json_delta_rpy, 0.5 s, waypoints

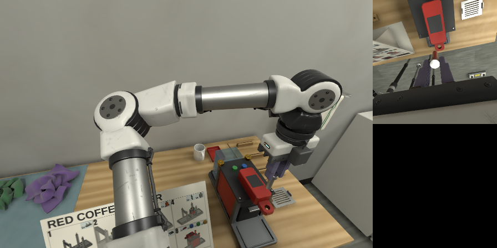R 474 -306 335, -1 0 -100, 2 -100 0, 20. Base. Camera 256 -21 680, 80 -19 -57, -23 -97 0

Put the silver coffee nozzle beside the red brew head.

{"arm": {"position": {"x": -11.9, "y": -16.3, "z": -67.0}, "rotation": {"roll": -0.1, "pitch": 0.0, "yaw": -1.0}, "grip": 0.00}, "base": {"forward": 0.0, "left": -0.1, "turn_left": 0.0}}
